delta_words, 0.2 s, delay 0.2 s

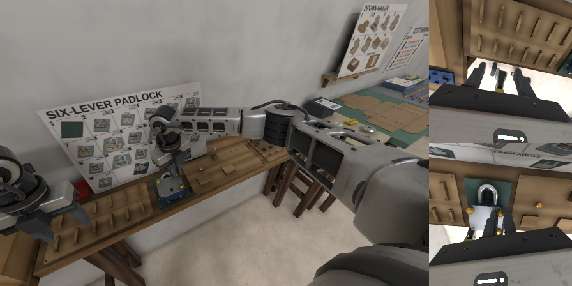R -130 430 358, 0 100 0, 69 0 73, 14. L -345 395 164, 0 100 0, 88 0 48, 61. Base. Camera 487, 0 64 77, 100 0 0

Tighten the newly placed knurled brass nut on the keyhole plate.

R right 0 cw 56 close 6 L right 0 B500500500
